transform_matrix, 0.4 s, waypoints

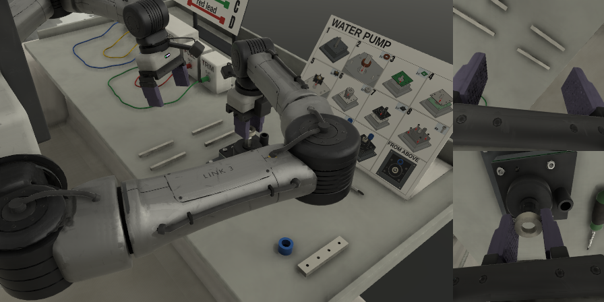R 530 -31 129, 0 0 -100, 100 8 0, 31. L 429 143 174, 10 -23 -97, -92 -40 0, 94. Base. Camera 31 -610 687, 47 62 -64, 80 -59 1
right matrix: -0.077 0.997 -0.004 0.530 0.997 0.077 0.003 -0.031 0.004 -0.004 -1.000 0.129; gripper: 0.031
left matrix: 0.382 -0.918 0.103 0.429 -0.889 -0.396 -0.231 0.143 0.253 -0.003 -0.967 0.174; gripper: 0.094
base: 0.000 0.000 0.000

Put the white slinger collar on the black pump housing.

right matrix: -0.077 0.997 -0.003 0.530 0.997 0.077 0.004 -0.031 0.004 -0.003 -1.000 0.122; gripper: 0.000
left matrix: 0.382 -0.918 0.103 0.428 -0.889 -0.396 -0.231 0.143 0.253 -0.003 -0.967 0.174
